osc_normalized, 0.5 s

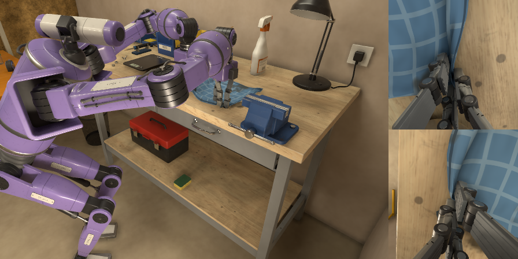R 674 4 918, 0 0 -100, 72 69 0, 0. L 552 158 920, 0 0 -100, -72 -69 0, 3. Camera 517 -917 1397, 5 83 -55, 100 -6 0

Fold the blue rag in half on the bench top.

[0.004, -0.005, -0.010, 0.000, 0.000, 0.000, 0.98, 0.001, -0.004, -0.013, 0.005, 0.011, 0.000, 1.00]
